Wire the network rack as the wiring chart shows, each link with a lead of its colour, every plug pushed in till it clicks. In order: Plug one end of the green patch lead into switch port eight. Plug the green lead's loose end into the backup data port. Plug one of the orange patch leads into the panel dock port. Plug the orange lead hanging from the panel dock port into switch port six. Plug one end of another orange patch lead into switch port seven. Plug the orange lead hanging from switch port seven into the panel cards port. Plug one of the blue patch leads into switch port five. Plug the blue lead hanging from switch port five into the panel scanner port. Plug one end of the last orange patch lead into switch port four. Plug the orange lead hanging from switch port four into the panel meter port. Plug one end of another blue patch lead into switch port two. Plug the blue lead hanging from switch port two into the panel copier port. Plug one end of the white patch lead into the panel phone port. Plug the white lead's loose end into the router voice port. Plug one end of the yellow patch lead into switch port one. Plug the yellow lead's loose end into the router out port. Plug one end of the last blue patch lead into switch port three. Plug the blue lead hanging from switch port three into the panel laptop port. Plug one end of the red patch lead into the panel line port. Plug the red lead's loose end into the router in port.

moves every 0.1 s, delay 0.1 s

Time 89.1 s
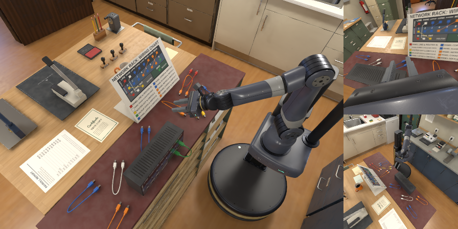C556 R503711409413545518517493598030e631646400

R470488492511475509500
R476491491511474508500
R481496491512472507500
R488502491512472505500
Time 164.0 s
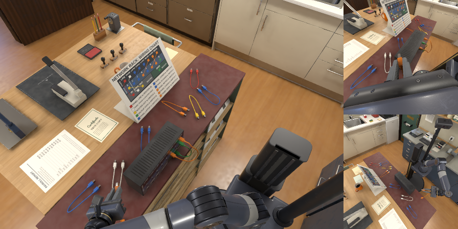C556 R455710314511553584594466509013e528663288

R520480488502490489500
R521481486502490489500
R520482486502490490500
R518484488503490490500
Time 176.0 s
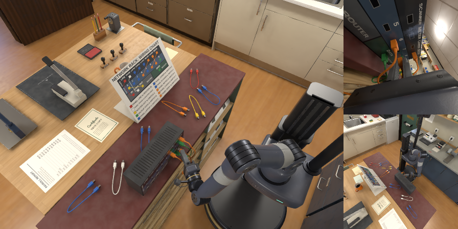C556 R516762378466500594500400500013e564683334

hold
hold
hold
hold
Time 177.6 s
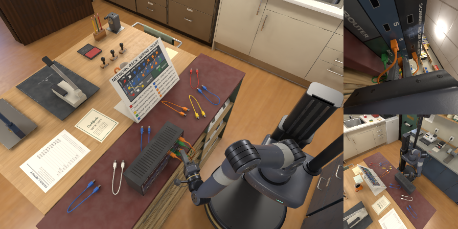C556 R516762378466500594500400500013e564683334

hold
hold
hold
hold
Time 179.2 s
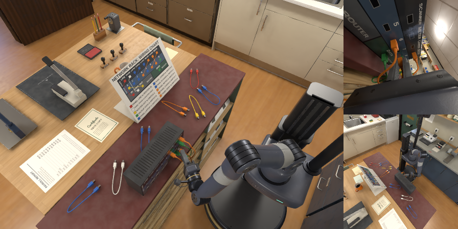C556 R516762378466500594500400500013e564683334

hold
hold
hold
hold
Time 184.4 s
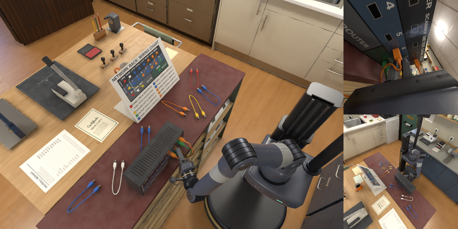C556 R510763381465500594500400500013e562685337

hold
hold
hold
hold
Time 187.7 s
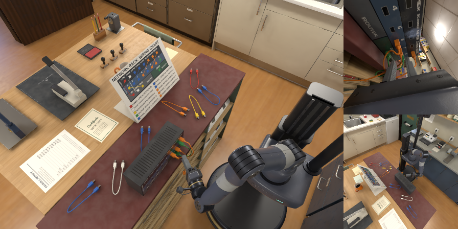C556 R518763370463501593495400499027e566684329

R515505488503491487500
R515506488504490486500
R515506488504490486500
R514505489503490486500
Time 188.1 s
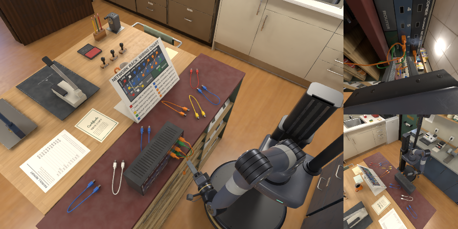C556 R525765364451504587477403492032e571681324

R514505490503490486500
R512508491504490487500
R510511492505491487504
R507516495505492486500
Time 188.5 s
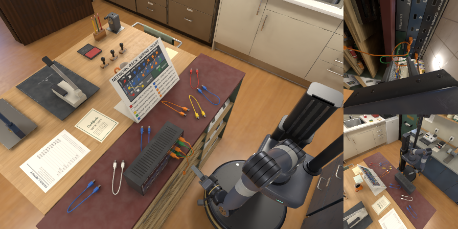C556 R530769359440511579460410481032e576679321

R506521497504493485500
R505525498504493485500
R504527499505493485500
R503526500505493485500
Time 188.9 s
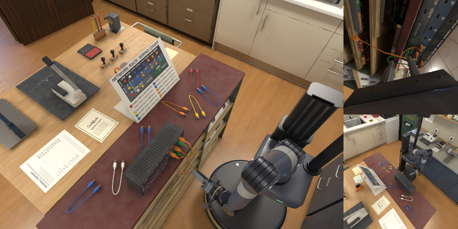C556 R533778358435519573444423470036e575682318

R503525500504494485500
R504525500504494486504
R505525500504494486503
R506526499504494486500
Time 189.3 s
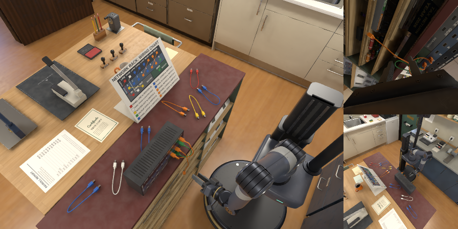C556 R534790357433529569432440459040e571688316

R506525497503494486500
R505524497503494487500
R504520498502495490500
R503515500501497493500
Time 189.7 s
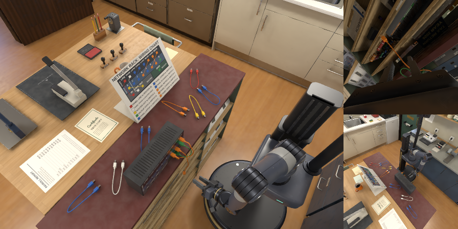C556 R536800356434538564426456449039e569693314

R502508500501498495500
R501504500
hold
hold
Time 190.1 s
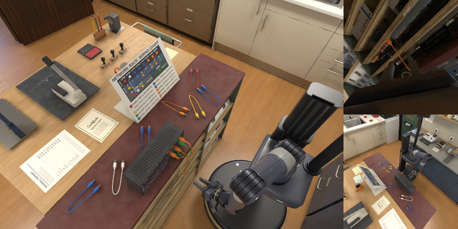C556 R537804356434541563425461447039e568696313

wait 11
R500501502500499499500
R499503503501497497500
R498505505502495495500
R498506506503493493503
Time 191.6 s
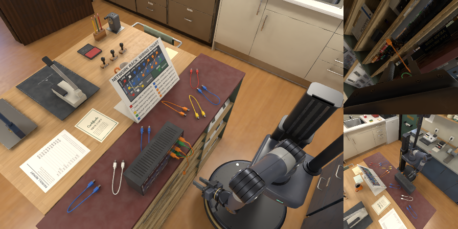C556 R537804357434542562425463445039e567696314

R497509508503491491500
R496510509503489490495
R497511510504488489500
R497512511504488489500
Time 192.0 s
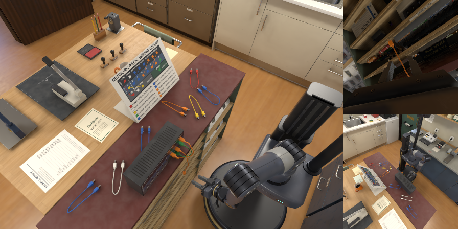C556 R535808360432547556429475434038e563697319

R497512511503489490500
R496512511502489490497
R496513511502488490500
R496512510502488490500
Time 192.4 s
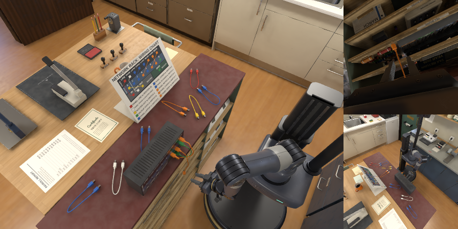C556 R534813364431556546439489422034e557698330

R496512510502488491500
R496512512502487491497
R496513513502487492507
R496513512501487493500
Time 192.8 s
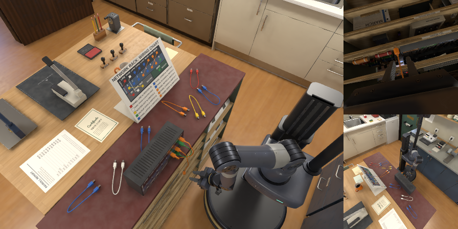C556 R532819369432564536453500411031e552699343

R496512511501488493500
R497510510501489494500
R499507507501492496500
R500504504501495498500
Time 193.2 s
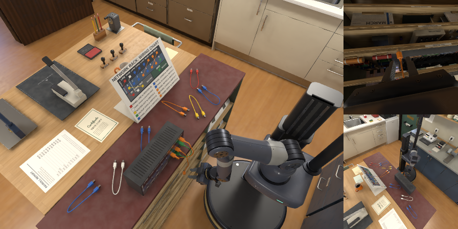C556 R530824374433570525470506405031e549701358

R500502502
R500500501
hold
hold
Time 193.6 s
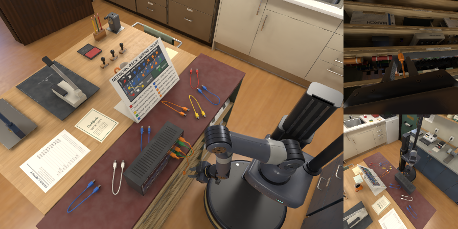C556 R530825375434571523475507404031e549702361

R500500500500500500503
R499501500
R497503501500500501496
R496503502
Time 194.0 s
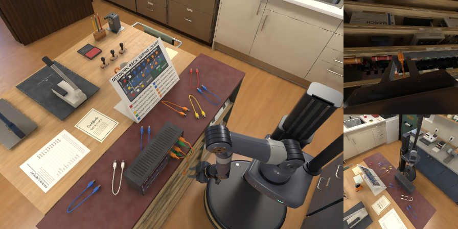C556 R529826375434571523475507404034e549702361

R496503502
R496504502500500501500
R496504502
R496503502
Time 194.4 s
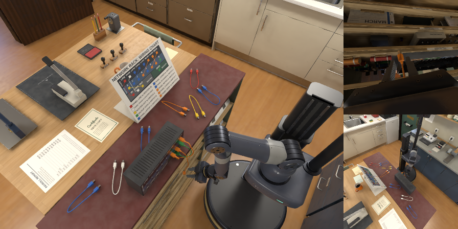C556 R527827376433570523475507404030e548704362

R496503501
R496503501500500501503
R496502501
R496502501
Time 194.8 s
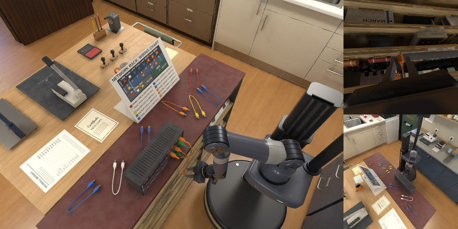C556 R525829376432570523475507404030e547705363

R496503502500500500496
R497504502
R497504502
R496504501
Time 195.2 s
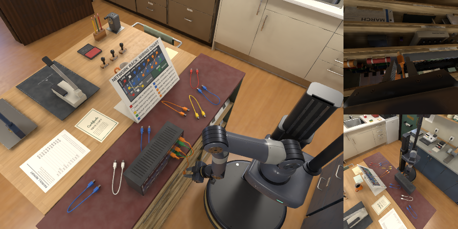C556 R524830377432570523474507404029e547707364

R496503502
R497503502
R498502501
R498501500
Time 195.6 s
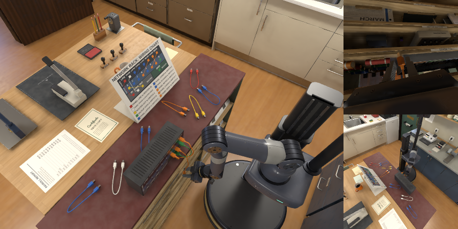C556 R522832378432570523474507404029e546708365

hold
hold
R501500500500500500471
hold
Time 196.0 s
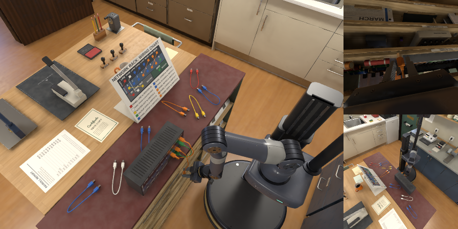C556 R521832378432570523475507404029e546708365

hold
hold
hold
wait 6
R501499500500500500515
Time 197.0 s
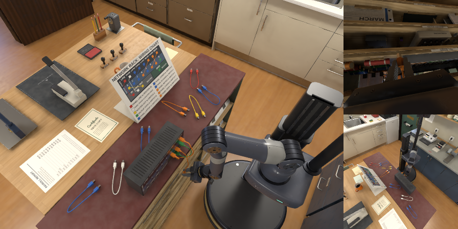C556 R521832378432570523475507404017e546709365

R501499500500500500506
hold
R500500500
hold
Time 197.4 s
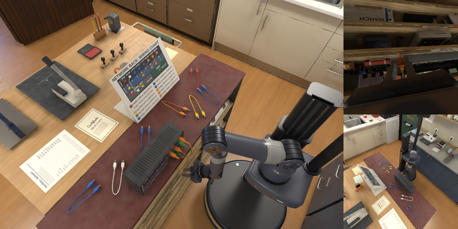C556 R521832378432570523475507404023e546708365

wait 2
R500499500500498500500
R501499500500496501500
R501500500499494501500
R501500499499492500500
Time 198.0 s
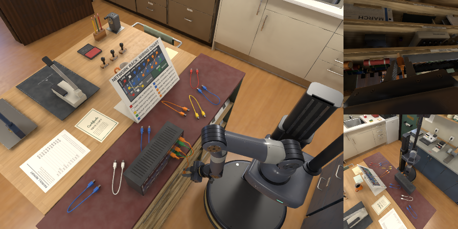C556 R522832378431569520478507403023e546709366

R501500500500490500500
R501500500500489500500
R501500501499489500500
R501499500499489500500
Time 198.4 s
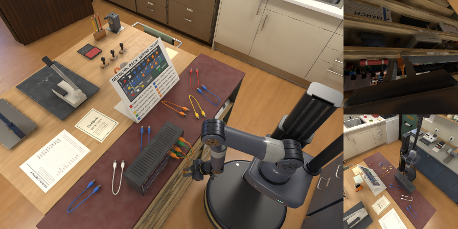C556 R522833378429570509493506400023e547709374

R501499500500490500500
R501499500500490500500
R501499500500492500500
R501500501500495500500
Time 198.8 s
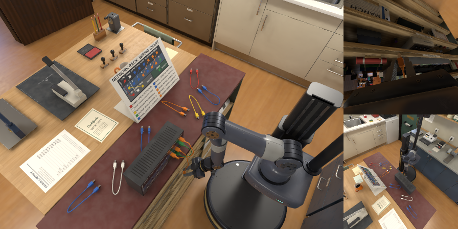C556 R522832378428570498508506400023e548709382

hold
hold
hold
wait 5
R500499500500500500476
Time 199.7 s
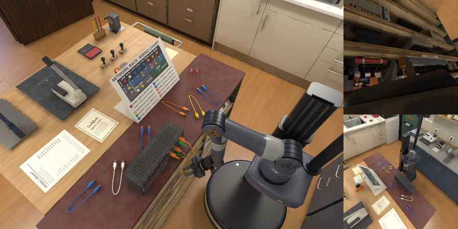C556 R522833378428570496511506401023e549709384

hold
hold
hold
hold
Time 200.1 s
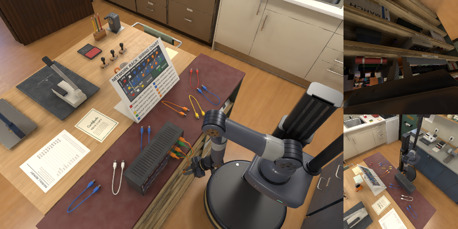C556 R522832378428570496511506401013e549709384

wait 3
R502498499
R504495498
R506491496
R508487495
R510484493499501501500
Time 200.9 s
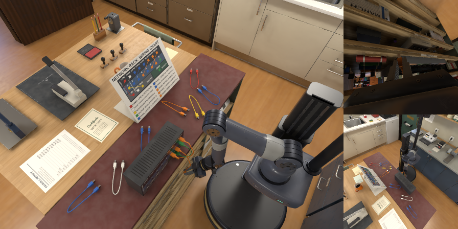C556 R524831377429570496511506401013e549707384

R511482492499503501500
R509480493498506502500
R507479494497509503500
R505478494496512504500
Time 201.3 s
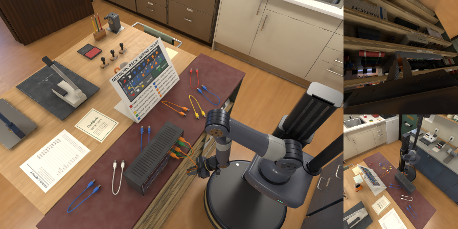C556 R528823374427569498506504400013e551701379

R505477493496514505500
R505476494496515506500
R505475494496514507500
R504475495497514507500
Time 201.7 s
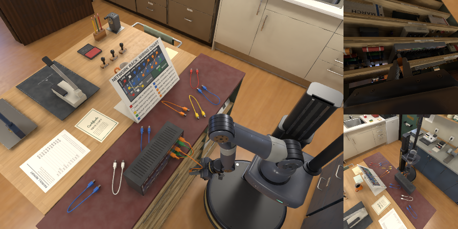C556 R530813372423564509487497401013e552695368

R503476496497513508500
R504475496497513509500
R506475496497512510500
R507476494497511510500
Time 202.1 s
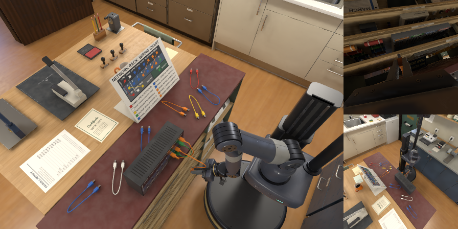C556 R531802370419555521468490406013e555689355

R507476493497511511500
R506476492497511512500
R504475492497510512500
R503474493497510513500
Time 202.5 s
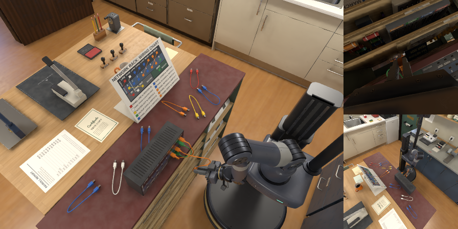C556 R534792367416543532456479413013e560686341

R503476496497510513500
R501478497497510513500
R499479498496510514500
R496481500496510514500
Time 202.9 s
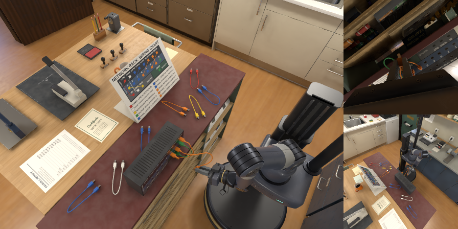C556 R535782365415529543449466421013e566683330

R495482502496509513500
R496482502495509513500
R497482502495510513500
R497483502495510513500
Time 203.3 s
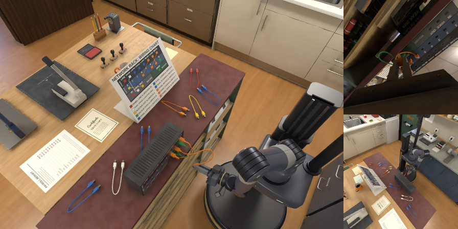C556 R533774365417516553447450432013e570682326

R497485502495509512500
R498491501497505508500
hold
hold
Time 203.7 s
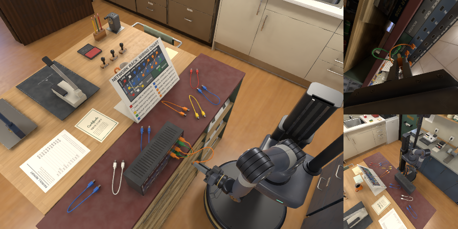C556 R532768365422507563448437442013e572680325

hold
R499494502498505505500
R497488503495509511500
R497485502494510513500
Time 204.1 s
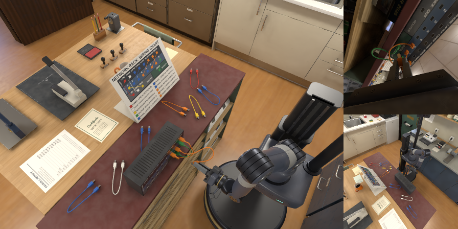C556 R532767366424505565449435444013e572680325

R498485501494509513500
R499486501494509513500
R498486502494510513500
R498487502494510513500
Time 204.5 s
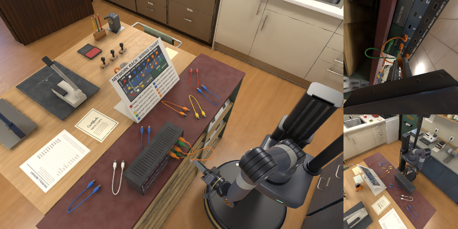C556 R531761366434497575456421458013e574678325

R498487502494510513500
R498487502493510513500
R498488503493511513500
R499489503494511513500
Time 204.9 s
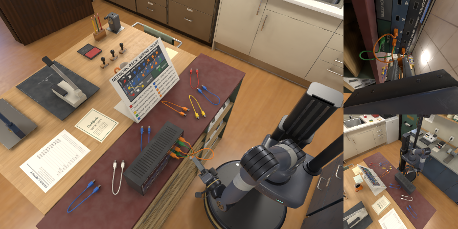C556 R530755367447494584467410472013e575676326

R499489503494510512500
R499491503493510512500
R499494504493511512500
R498496505494512511500
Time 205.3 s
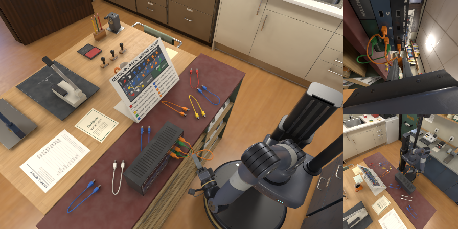C556 R529751368462494592481403486013e575675328

R496498505494512510500
R495499506494511510500
R493500508496509508500
R491501509497506505500
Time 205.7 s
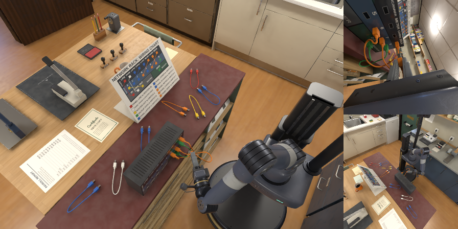C556 R527750370480498598495400497013e573676330

R489501509498503503500
R488501508499501502500
R488501508
R488501509500500500500
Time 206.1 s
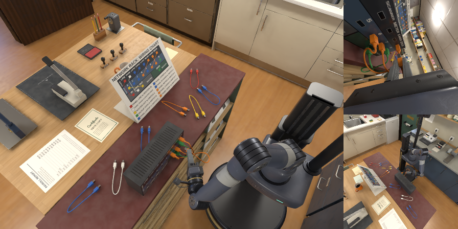C556 R523751373486500599501400500013e570677333

R489501509
R490500508
R491499507
R494499506
